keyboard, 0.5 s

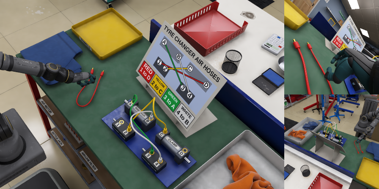R -204 1260 1013, 32 94 8, 92 -33 20, 7, tips 14 26 91, 15 54 92, 6 37 62. Base. Camera 1315, 3 80 61, 100 -4 0

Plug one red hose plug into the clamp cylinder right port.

> d19 f10 w39 i7 e14 j7 x1
